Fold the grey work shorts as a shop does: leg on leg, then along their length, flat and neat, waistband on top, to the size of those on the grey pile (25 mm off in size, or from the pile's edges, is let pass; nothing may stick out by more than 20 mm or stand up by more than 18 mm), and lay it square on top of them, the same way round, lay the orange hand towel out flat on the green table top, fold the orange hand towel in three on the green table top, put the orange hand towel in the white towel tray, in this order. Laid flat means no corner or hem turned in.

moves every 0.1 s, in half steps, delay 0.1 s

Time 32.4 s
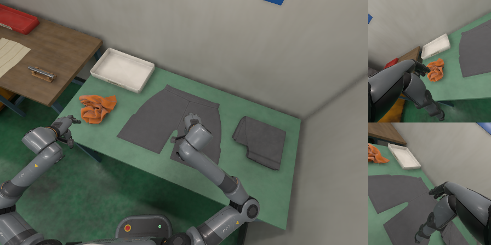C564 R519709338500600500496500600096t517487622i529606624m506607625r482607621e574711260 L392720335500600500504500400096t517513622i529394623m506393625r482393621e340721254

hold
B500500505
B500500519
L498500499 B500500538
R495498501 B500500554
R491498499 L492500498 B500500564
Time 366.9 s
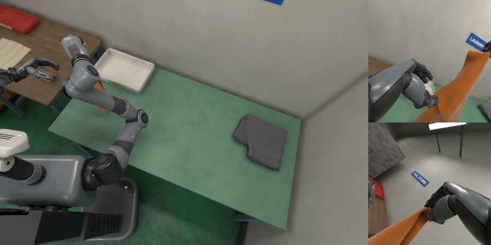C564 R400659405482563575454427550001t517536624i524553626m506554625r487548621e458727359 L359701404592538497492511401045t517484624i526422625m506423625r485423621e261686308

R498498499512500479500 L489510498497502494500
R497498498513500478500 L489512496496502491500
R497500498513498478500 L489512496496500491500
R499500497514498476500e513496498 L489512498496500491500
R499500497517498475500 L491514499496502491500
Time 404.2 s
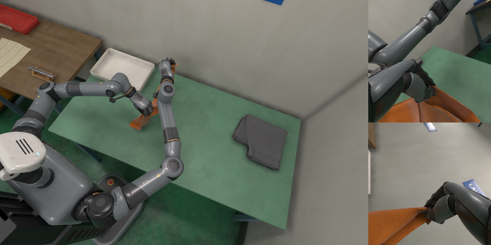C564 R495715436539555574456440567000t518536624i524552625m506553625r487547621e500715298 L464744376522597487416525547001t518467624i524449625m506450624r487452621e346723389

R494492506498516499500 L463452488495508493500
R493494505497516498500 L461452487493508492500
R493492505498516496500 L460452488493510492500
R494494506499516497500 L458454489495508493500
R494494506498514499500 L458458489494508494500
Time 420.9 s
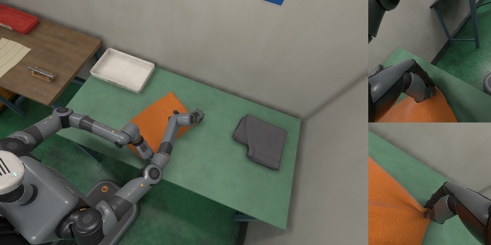C564 R538788392507600506569491572000t516535624i524551625m506552624r487547621e478731292 L465787326501600500428501569001t518467624i524449625m506450624r487452621e362742365

L501500498
hold
L500500500
hold
L500504500501500503500
L501508498
L501508498501500503500
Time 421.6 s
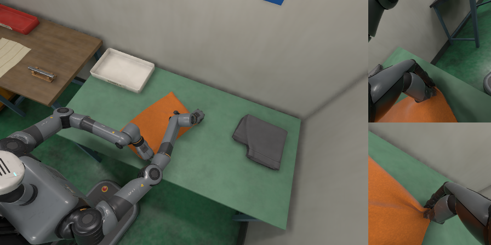C564 R539788392506600506569491572000t516535624i524551625m506552624r487547621e478731292 L466788326500600501428499569001t518467624i524449625m506450624r487452621e363742365

hold
hold
Lt502470487i498519491m500507496r500499501
L501504498t501481493i499507497m500498499r499491502
L503504495t499502499i501487501m500486501r498476502
L506504494t499517500i502479500m500475501r498476500
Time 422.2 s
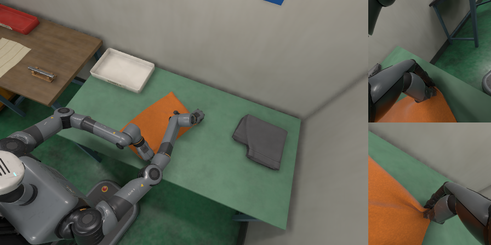C564 R538788392506600506569491572000t516535624i524551625m506552624r487547621e478731292 L466789326499600501428499569003t518467624i524448625m506447624r487447622e364742365

L506502494t499520500i502477499m500478500
L505502496t500519499i502480498m500481499r499492499
L505502496t500513499i502484498m500487499r499494499
L505502496t500508499i501489498m500491500
L506502494
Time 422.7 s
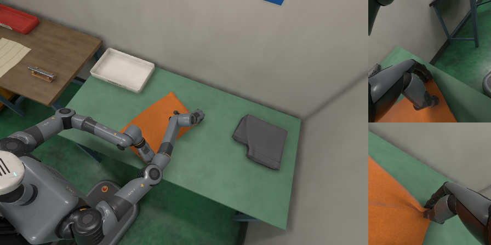C564 R538788392506600506569491572000t516535624i524551625m506552624r487547621e478731292 L467789324499600501428499569054t517489623i527418623m506418623r485423621e365743364

L506500494t500492500i500503501m500500501r500502500
L506502494t501481499i499510501m500504500
L505502496t502472496i499516500m500508500
L505502496t502472494i499516499m500508500
L505502496t501485497i499509499m500506500r500502500
